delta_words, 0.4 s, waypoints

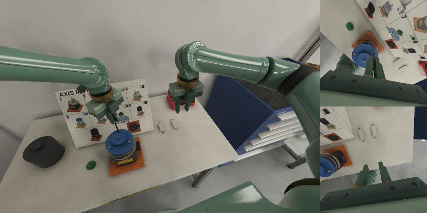R 88 366 340, 0 100 0, 96 0 28, 30. L -184 391 305, 0 100 0, 57 0 82, 4. Base. Camera 628, 0 72 70, 100 0 0

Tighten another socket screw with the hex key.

R right 0 tipright 1 L right 1 down 3 tipaway 0 close 4 B500500499
